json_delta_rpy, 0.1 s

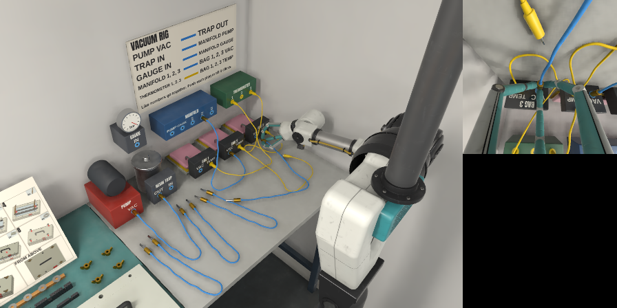R 659 -550 40, 74 -2 -68, 32 89 33, 12, tips 0 -13 199, 12 7 200, -8 5 199. Base. Camera -149 555 1101, 51 -57 -64, -74 -67 0

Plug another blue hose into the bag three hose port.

{"arm": {"position": {"x": 1.4, "y": -0.2, "z": -0.1}, "grip": 0.00, "middle": {"middle_x": -0.2, "middle_y": 1.5, "middle_z": 0.3}}}
